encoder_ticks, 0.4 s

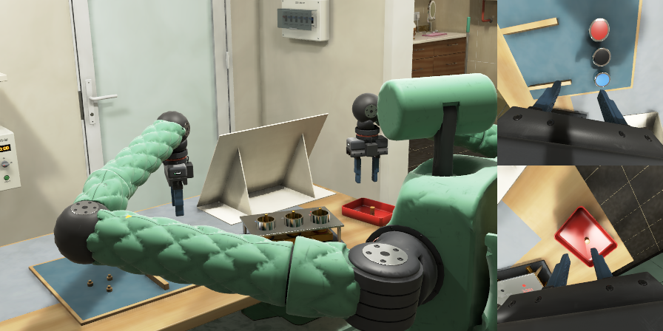R joints 116 97 -96 134 -78 107 84, 450 -520 122, 0 0 -100, -71 -71 0, 40. L joints 97 25 -83 97 98 -99 120, 756 -29 136, -1 0 -100, 73 -68 -1, 69. Torso joints 509. Camera -335 1214 737, 55 -79 -29, -83 -56 -3
3372,3150,959,3567,1157,3261,2998,40,3157,2330,1100,3152,3163,925,3415,69,509

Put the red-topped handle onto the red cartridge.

3372,3151,958,3567,1156,3260,2997,40,3141,2356,1086,3084,3133,934,3319,69,509
